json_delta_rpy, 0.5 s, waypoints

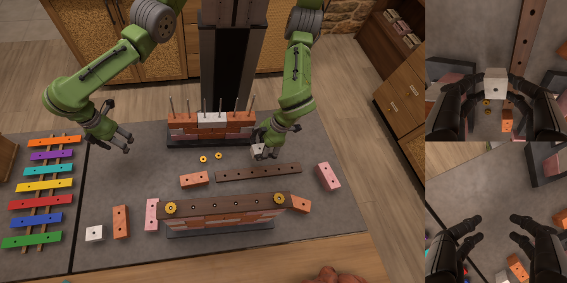R 386 -418 108, -2 14 -99, 32 94 13, 48, tips 18 -32 147, 18 32 146, -18 33 147, -18 -32 147. L 412 61 85, 3 -17 -98, 99 13 0, 33, tips 19 24 146, 18 -25 147, -18 -25 147, -18 24 146. Base. Camera 752 -137 782, -48 5 -88, 5 100 2

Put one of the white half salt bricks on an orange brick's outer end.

{"right": {"position": {"x": 0.0, "y": -0.1, "z": 0.0}, "index": {"index_x": 0.0, "index_y": -0.3, "index_z": 0.0}, "middle": {"middle_x": 0.0, "middle_y": -0.1, "middle_z": 0.1}, "ring": {"ring_x": 0.0, "ring_y": 0.3, "ring_z": -0.4}}, "left": {"position": {"x": -17.0, "y": -5.5, "z": 180.6}, "rotation": {"roll": -1.0, "pitch": -3.8, "yaw": -5.0}, "grip": 0.15, "thumb": {"thumb_x": -0.1, "thumb_y": -26.9, "thumb_z": -11.9}, "index": {"index_x": 0.0, "index_y": 38.6, "index_z": -18.5}, "middle": {"middle_x": 0.0, "middle_y": 37.5, "middle_z": -18.0}, "ring": {"ring_x": 0.0, "ring_y": -35.9, "ring_z": -17.4}}}
